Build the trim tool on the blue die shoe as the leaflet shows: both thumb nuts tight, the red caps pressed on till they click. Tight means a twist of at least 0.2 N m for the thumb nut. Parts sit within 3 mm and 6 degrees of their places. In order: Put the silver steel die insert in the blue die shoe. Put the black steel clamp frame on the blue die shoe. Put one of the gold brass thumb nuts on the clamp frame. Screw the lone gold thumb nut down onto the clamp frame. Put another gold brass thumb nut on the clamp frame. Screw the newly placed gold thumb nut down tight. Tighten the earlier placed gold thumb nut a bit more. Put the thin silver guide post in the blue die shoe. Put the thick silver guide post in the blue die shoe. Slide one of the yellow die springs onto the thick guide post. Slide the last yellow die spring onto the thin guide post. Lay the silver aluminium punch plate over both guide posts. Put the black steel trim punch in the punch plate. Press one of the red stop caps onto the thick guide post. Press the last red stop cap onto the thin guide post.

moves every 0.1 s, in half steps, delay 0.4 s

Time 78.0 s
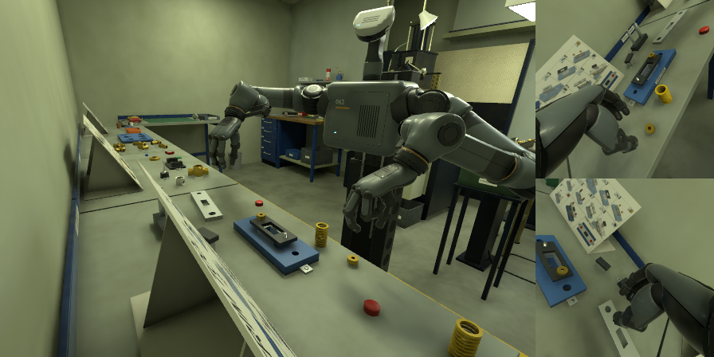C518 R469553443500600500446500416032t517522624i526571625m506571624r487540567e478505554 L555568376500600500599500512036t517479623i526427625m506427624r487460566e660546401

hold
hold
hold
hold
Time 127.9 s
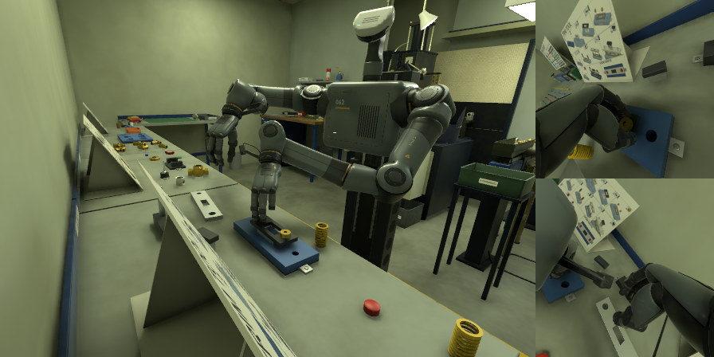C518 R468552445500600500447500415032t517522624i526571625m506571624r487540567e479504557 L496579413500600500513500599027t517474624i525432625m506431625r487460566e584558417

Lt502481493i499516496m500514496r500500498
Lt504469486i498522493m500520492r500500497
L500498503t504467484i498522493m500519492
Lr500500497
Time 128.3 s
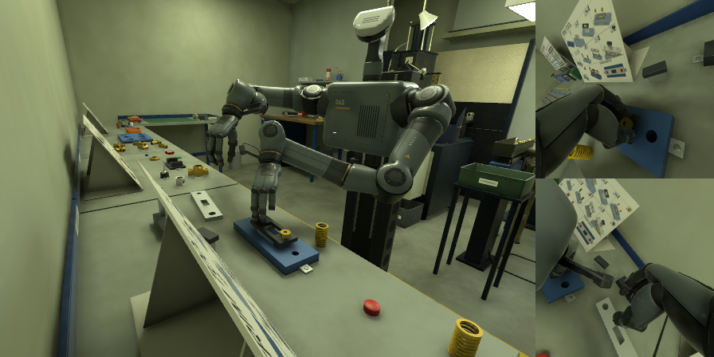C518 R468552445500600500447500415032t517522624i526571625m506571624r487540567e479504557 L496579413500600500513500599021t517469624i525432625m506431624r487460566e584558417

Lr500500497
Li498521492
Lr500500497
Lt504469485i498520492
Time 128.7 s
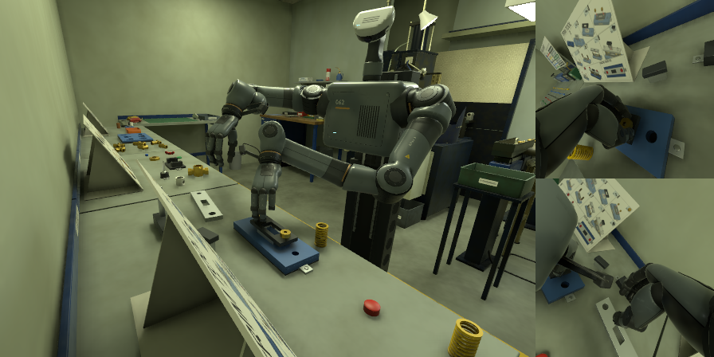C518 R468552444500600500447500415032t517522624i526571625m506571624r487540567e479504557 L496579412500600500513500599016t517467623i525435625m506435624r487459564e584558417

Lt504470486i498519493m500517492r500499497
L503498503501514499500e511492479
L503498503501526499500
L503498503500532500500r500499499
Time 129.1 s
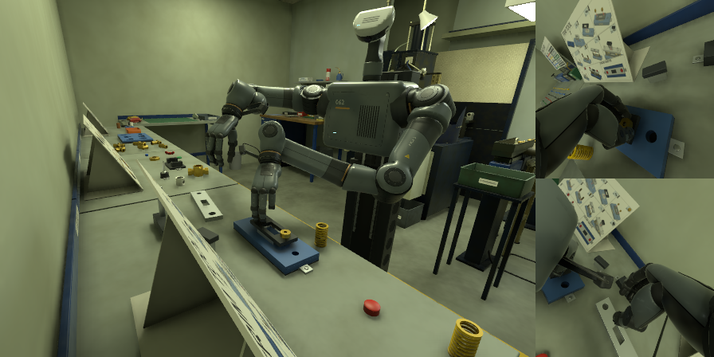C518 R468552444500600500447500415032t517522624i526571625m506571624r487540567e479504557 L496579412500600500513500599016t517467623i525435625m506434624r487459560e584558417

L504498504501534501500
L503498503501534501500
L503498503500534500500
L504498502500534500500e526494473
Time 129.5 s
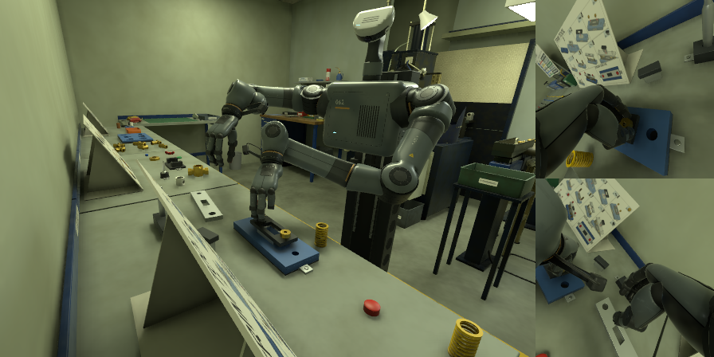C518 R468552444500600500447500415032t517522624i526571625m506571624r487540567e479504557 L496579412501600500525500597016t518467623i525435625m506434624r487458558e586557414

L506498500501534499500t501470486i498519493m500518492r500499499
L504496499501534499500
L503496500501532501500
L504498502501524501500
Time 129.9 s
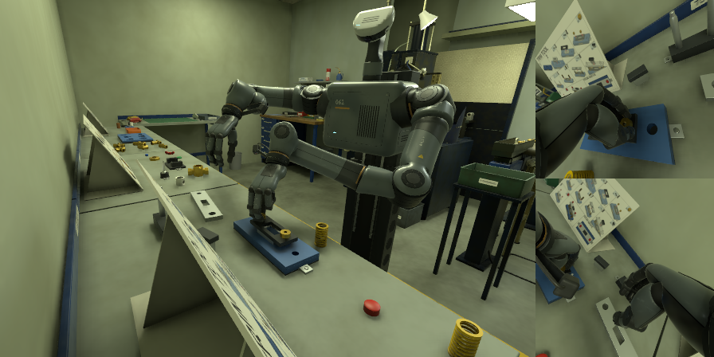C518 R468552445500600500447500415032t517522624i526571625m506571624r487540567e479504557 L496579412500600499548500588015t519466623i525435625m506434624r487458557e591557409

L503498500500516500500t500469486
L503498500500512500500
L503496500500512500500
L503498500501512499500t499470486
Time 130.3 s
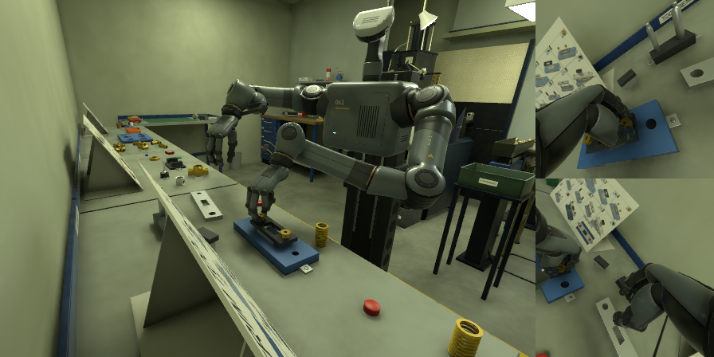C518 R468552445500600500447500415032t517522624i526571625m506571624r487540567e479504557 L496579412500600500565500576015t520467623i525436625m506434624r486457556e597556404

L503498500500514500500
L504498499500520500500
L504498499500528500500
L504498499500532500500
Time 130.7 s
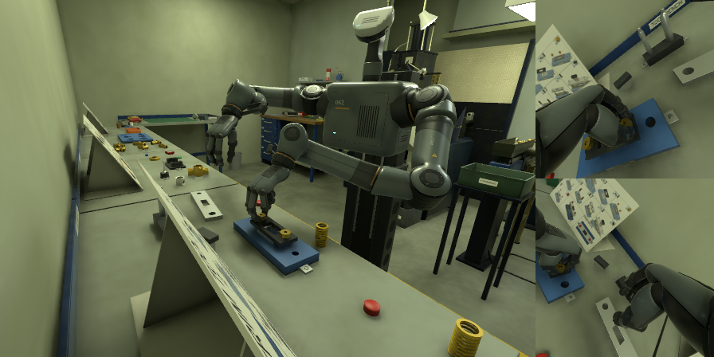C518 R467552445500600500447500415032t517522624i526571625m506571624r487540567e479504557 L496579412500600500574500568015t519467623i525436625m506434624r486457556e599556403

L504496499503534500500
L504496499503534500500e520484481
L503498497500534500500
L504498496500534500500
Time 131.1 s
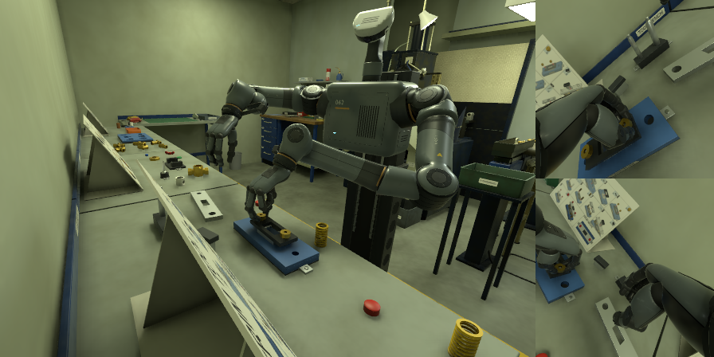C518 R468552445500600500447500415032t517522624i526571625m506571624r487540567e479504557 L496579412500600499584500555015t518467623i525436625m506434624r486457556e601555401

L504498496500532500500
L503498494500524500500
L503498494500516500500
L503498494500512500500t499470486i499517494m500519491
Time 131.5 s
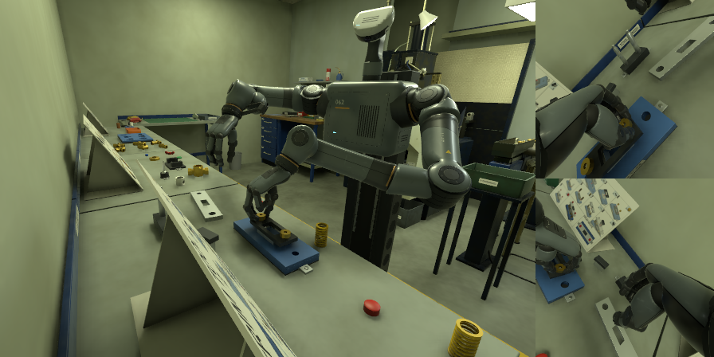C518 R468552445500600500447500415032t517522624i526571625m506571624r487540567e479504557 L497579412500600500595500532015t518467623i525436625m506434624r486457556e605552397

L503498494500512500500
L503498494500512500500
L504498493500512500500
L504498493500520500500
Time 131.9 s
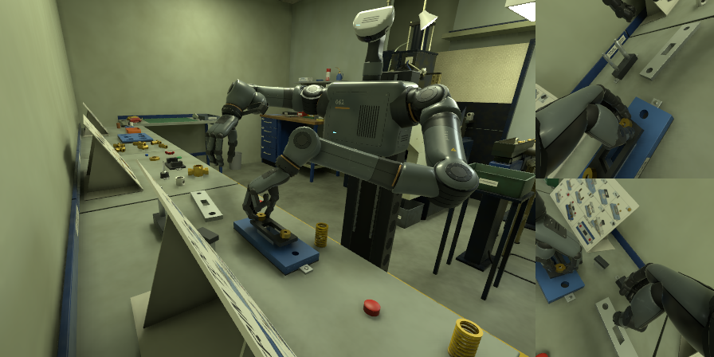C518 R468552445500600500447500415032t517522624i526571625m506571624r487540567e479504557 L497579412500600500599500517015t518467623i525436625m506434624r486457556e608550395

L502498493500526500500
L502496493500518500500
hold
hold
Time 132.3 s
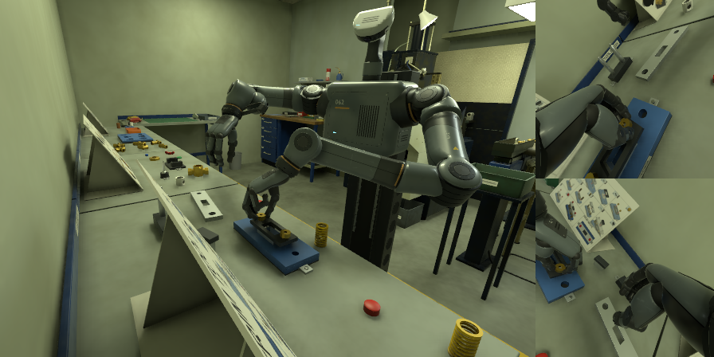C518 R468552445500600500447500415032t517522624i526571625m506571624r487540567e479504557 L497579412500600500600500507015t518467623i525436625m506434624r486457556e608549394

L502496493499516499500
L502496493500528500500
L502496493500520500500
L502496493500508500500
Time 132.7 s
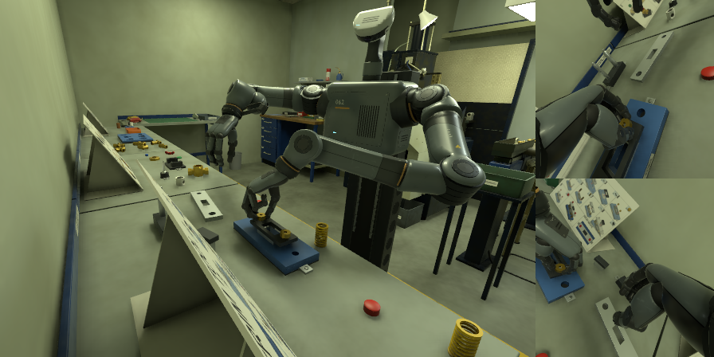C518 R468552445500600500447500415032t517522624i526571625m506571624r487540567e479504557 L497579412500600500600500497015t518467623i525436625m506434624r486457556e609548393

hold
hold
L502496493500516500500
L502496493500528500500
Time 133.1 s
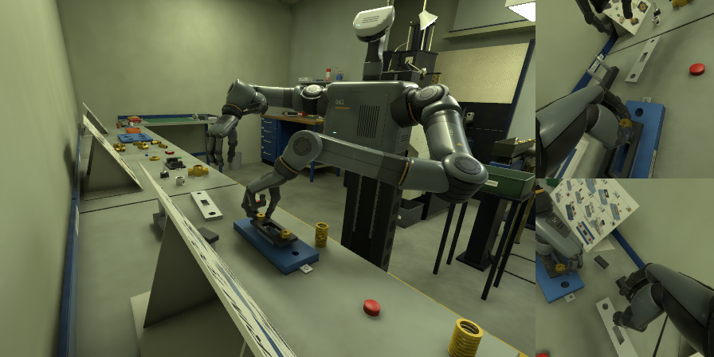C518 R468552445500600500447500415032t517522624i526571625m506571624r487540567e479504557 L497579412500600500599500484015t518467623i525436625m506434624r486457556e609546392

L502496493500522500500
Lt498470486m500520491
L500496494
hold
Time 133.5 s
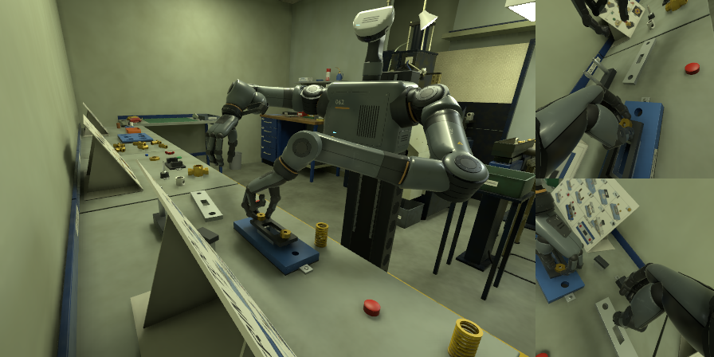C518 R468552445500600500447500415032t517522624i526571625m506571624r487540567e479504557 L497579412500600501597500476015t518467623i525436625m506434624r486457556e609545391

hold
L500496494497510500500
L502498496499518499500
L502498496500514500500
hold
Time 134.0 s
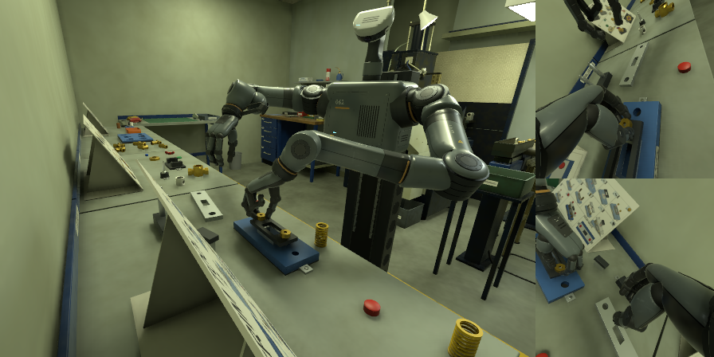C518 R468552445500600500447500415032t517522624i526571625m506571624r487540567e479504557 L497579412500600501595500470016t517467623i525436625m506434624r486457556e608544391

Lt503470487m500518491
hold
Lt502477491i499514495m500514493
Lt500492498i500505499m500505498
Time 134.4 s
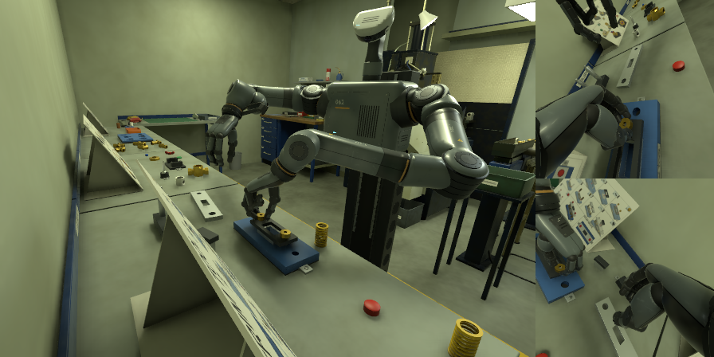C518 R468552445500600500447500415032t517522624i526571625m506571624r487540567e479504557 L497579411500600500593500462016t514467622i525435625m506435624r486457556e607543390

Lt500501500i500499500m500499500
Li500499500m500499500
Lt499502500i500499500m500499500
L501498499t499502500i500499500m500498500
Lt500507500i500496500m500495500r500501502
Lt502508500i501494499m500492500r500502505
Lm500495500r500503506
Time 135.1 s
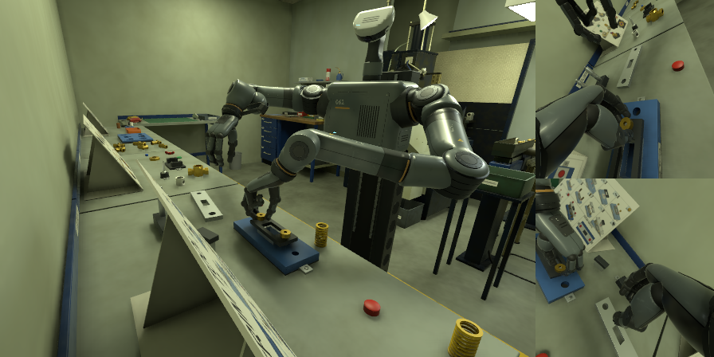C518 R468552445500600500447500415032t517522624i526571625m506571624r487540567e479504557 L497579411500600500592500462020t514469623i525432625m506433624r486457556e607543390

Lt502504501i500499500m500499500r500502507
Li500501500m500502500r500501505
Lr500500504
hold
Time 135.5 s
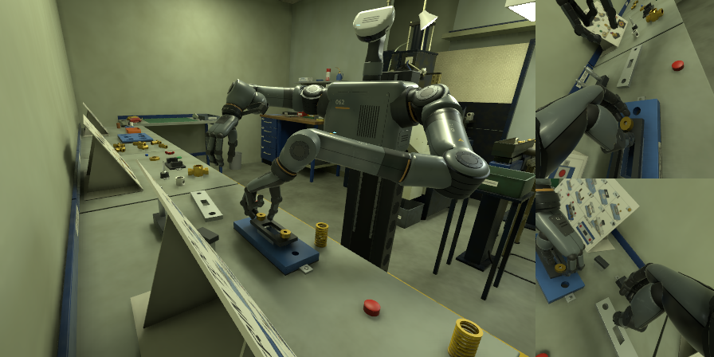C518 R468552445500600500447500415032t517522624i526571625m506571624r487540567e479504557 L497579411500600500592500462033t515476623i526428625m506426625r487458560e607543390

Lm500501500
hold
hold
L500500503500488500500t501499500i500501500
L500500503500472500500
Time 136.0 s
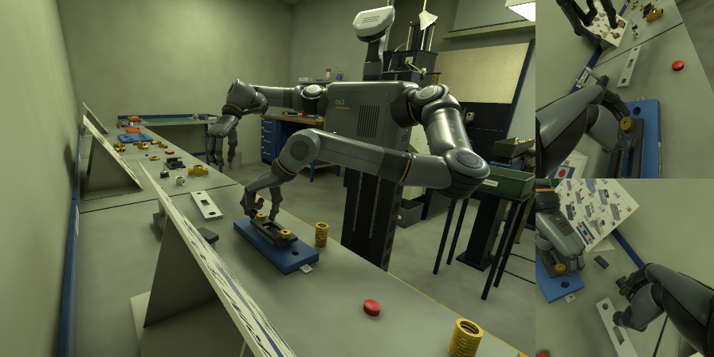C518 R468552445500600500447500415032t517522624i526571625m506571624r487540567e479504557 L497579411500600500592500462035t516479624i526428625m506428624r487460567e607543390

L501500504500454500500
L501500504500438500500
L500500503497432500500
L497500503497430500500
L498500504499430501500
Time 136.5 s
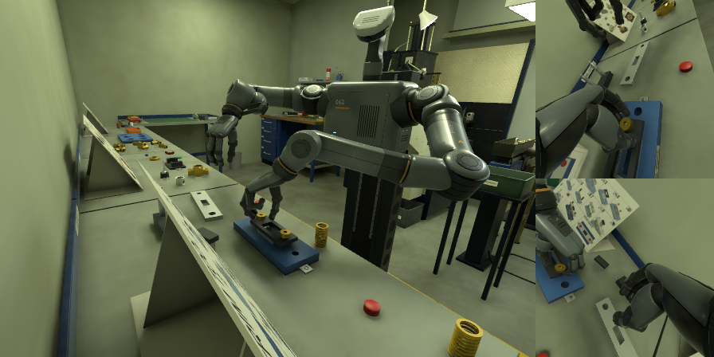C518 R468552445500600500447500415032t517522624i526571625m506571624r487540567e479504557 L497579411500600500597500476034t517478624i526428625m506428624r487460567e608544391

L497500503499428501500
L497500503499428499500e458518528
L497500503499430499500
L497500500499430499500
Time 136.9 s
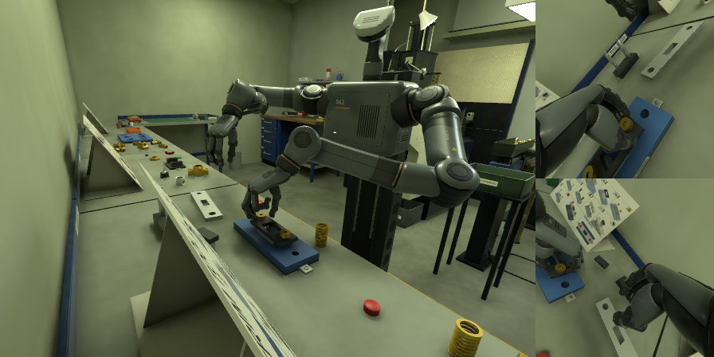C518 R468552445500600500447500415032t517522624i526571625m506571624r487540567e479504557 L497579412500600501597500526033t517478624i526429625m506428624r487460567e607550395

L497502500499430499500
L496500501497430497500
L497500503497432497500
L499500501499444499500e455494534
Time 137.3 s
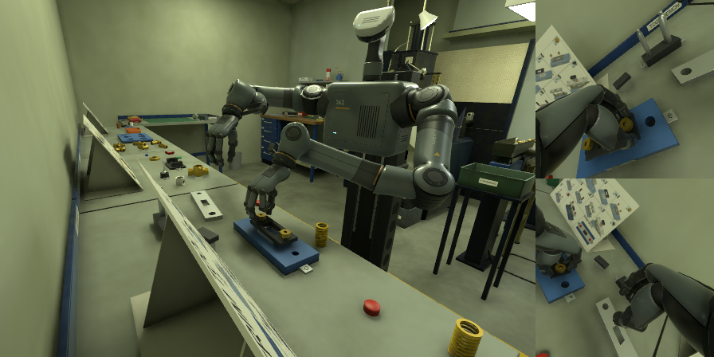C518 R468552445500600500447500415032t517522624i526571625m506571624r487540567e479504557 L497579413500600501570500572033t517478624i526429625m506428624r487460567e600555401

L499500501499460499500e468486516
L500500500499480499500
hold
hold
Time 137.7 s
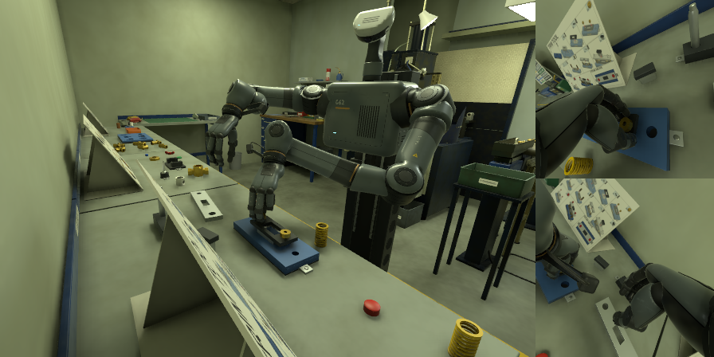C518 R468552445500600500447500415032t517522624i526571625m506571624r487540567e479504557 L496579413500600501526499597033t517478624i526429625m506428624r487460567e588557411

L500500500500500500500
hold
hold
L501500499t500498500i500501500m500502500
L501502499t500493499i500503500
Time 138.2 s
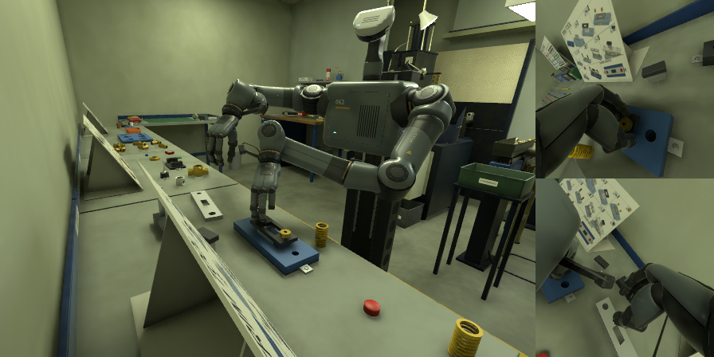C518 R468552445500600500447500415032t517522624i526571625m506571624r487540567e479504557 L496579413500600500512500599033t517478624i526429625m506428624r487460567e583555414

L501502499t500497500i500502500
Lt500495500i499506500m500506500
Lm500510500
Lt500496500i500501500m500499500
Lt500496500i500499500m500498499
Lt500496500
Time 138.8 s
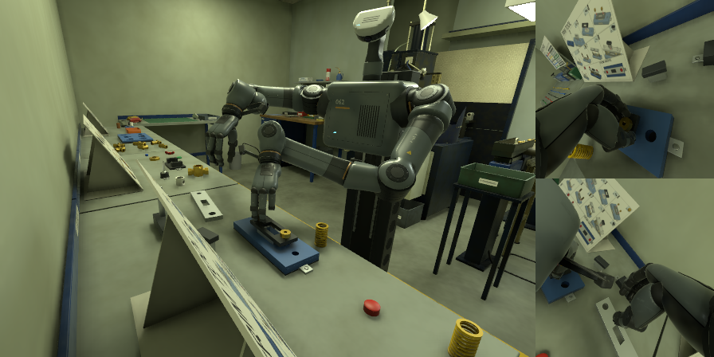C518 R468552445500600500447500415032t517522624i526571625m506571624r487540567e479504557 L496579413500600500513500599027t517474623i526431625m506430624r487460567e584555414

Lt501488496i499508498m500510497r500500499
Lt502478491i499515496m500516495r500500497
Lt502480492
Lt502477491i499514496m500515495r500500497
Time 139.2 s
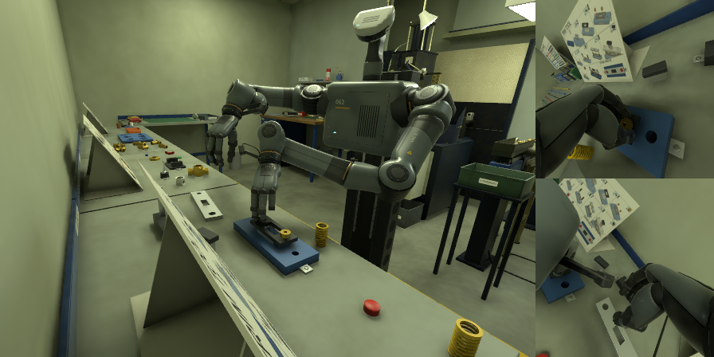C518 R468552444500600500447500415032t517522624i526571625m506571624r487540567e479504557 L496579412500600500513500599022t517470624i525432625m506431625r487460567e584555413

Lt503474489i499514495m500516494r500500497
Lt503470486i499516494m500518493r500500497
Lt504467484i499518494m500519492r500500497
Lr500500497
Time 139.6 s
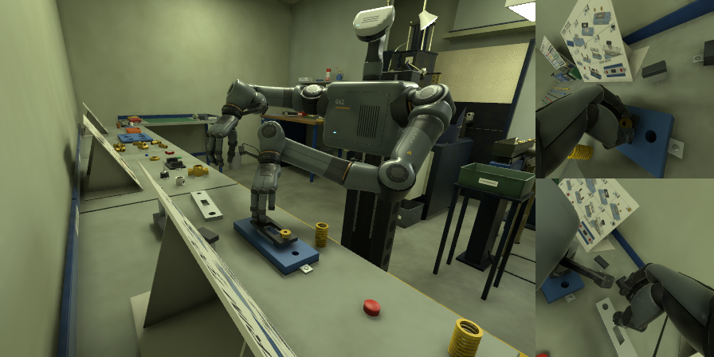C518 R468552444500600500447500415032t517522624i526571625m506571624r487540567e479504557 L496579412500600500513500599017t517467623i525435624m506433624r487460564e584555413

L501498501500502500500
L504498502500514500500r500499498
L504498502500526500500
L504498502500532500500
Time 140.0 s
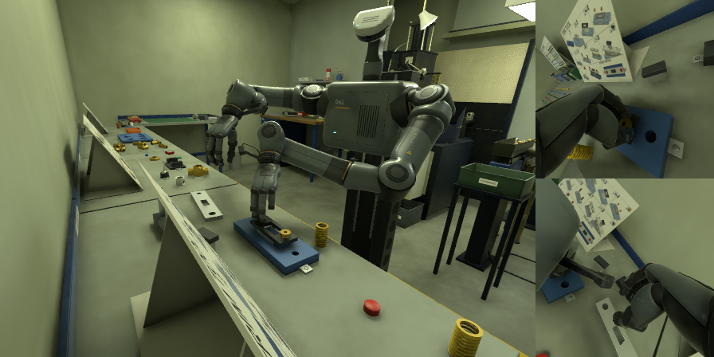C518 R468552445500600500447500415032t517522624i526571625m506571624r487540567e479504557 L496579413500600500513500599016t517466623i525436624m506433624r487460561e584555413

L504498502500532500500m500520491r500499499
L504498502501534501500t501469484
L504498502503532500500
L504498502501524499500e521494478
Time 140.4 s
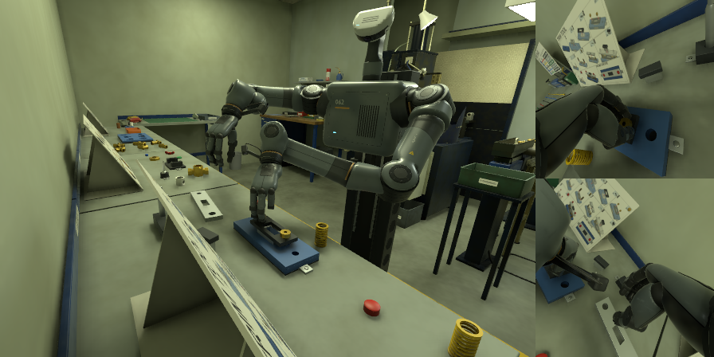C518 R467552445500600500447500415032t517522624i526571625m506571624r487540567e479504557 L496579413500600500522500598015t519466623i525435625m506433624r487459558e586555412

L501498501500518500500t499469485i498520492m500517492r500499499
L501498501500514500500
L501498501500512500500
L500500500500500500500
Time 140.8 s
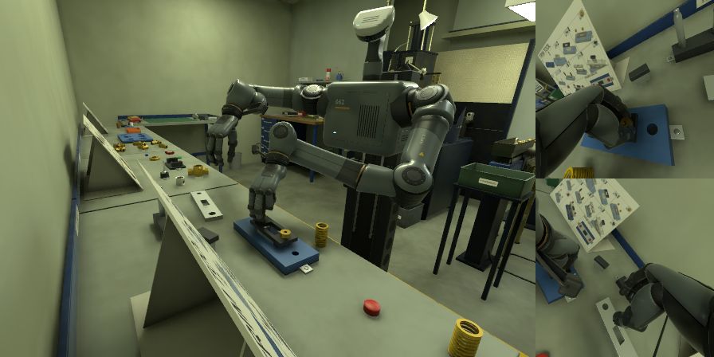C518 R468552444500600500447500415032t517522624i526571625m506571624r487540567e479504557 L496579412500600500544500590015t521466622i525434625m506435624r487458557e592555407

Lt498469485
hold
hold
hold
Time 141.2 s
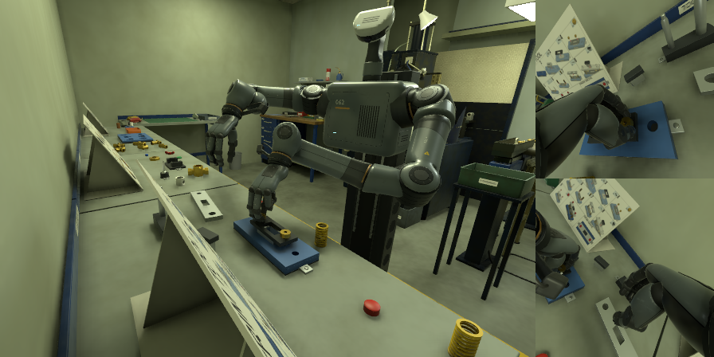C518 R468552445500600500447500415032t517522624i526571625m506571624r487540567e479504557 L497579412500600500553500585015t521466622i525433625m506436624r486457556e594555404

L500498503500506500500t497469486
L501496504501512501500
L501496504501510501500
hold
hold
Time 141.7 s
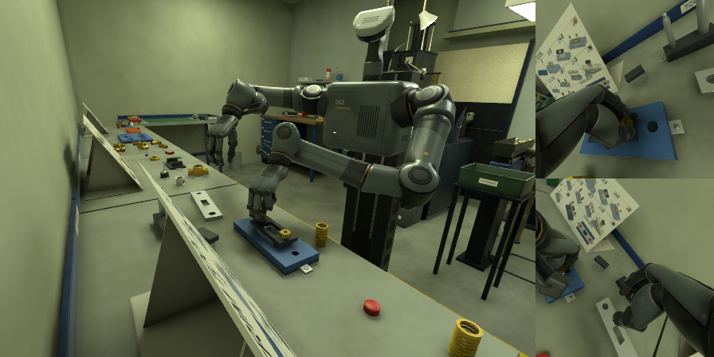C518 R468552445500600500447500415032t517522624i526571625m506571624r487540567e479504557 L497579412500600500551500586015t520466622i525433625m506436624r486457556e593555405

L500498503500500500500
hold
hold
hold
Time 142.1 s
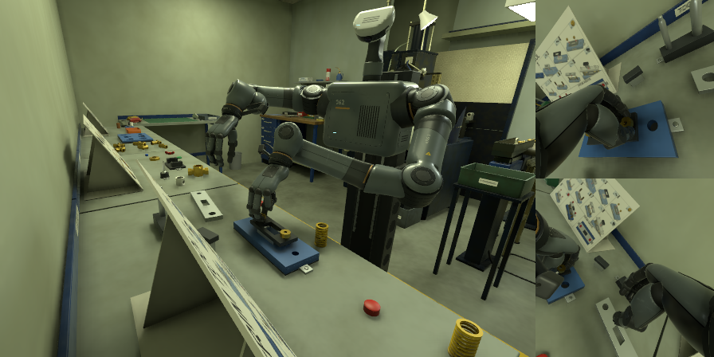C518 R468552444500600500447500415032t517522624i526571625m506571624r487540567e479504557 L497579412500600500555500584016t519466623i525433625m506436624r486457556e594555404

Lt498473488i499518494m500514494
L500498503500504500500t498488496i500508498m500506498
L500496503t500501500i500499500m500499500
L498496504500504500500t500501500i500499500
Lt500502500i500499500m500499500
Lt500502500i500499500m500499500
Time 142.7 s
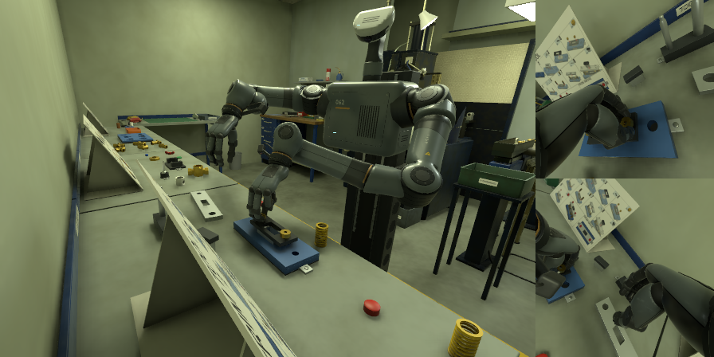C518 R468552444500600500447500415032t517522624i526571625m506571624r487540567e479504557 L497579412500600500554500584016t519466623i525433625m506436624r486457556e594555404

Lt500505500i500497500m500497500r500500501
Lt499509500i501494499m500493499r500501505
Li500495499m500493499
Lt499505501i500499500r500501505
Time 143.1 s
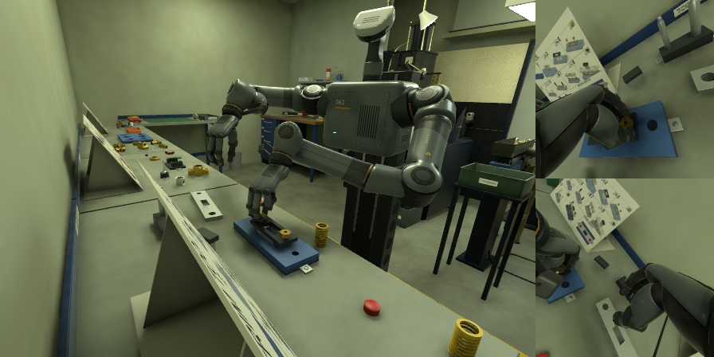C518 R468552444500600500447500415032t517522624i526571625m506571624r487540567e479504557 L497579412500600500556500583021t519468623i526430625m506433625r486457556e594555404

L501500499i500503500m500501500r500501505
Lt499501500r500501505
Li500502500r500501504
hold
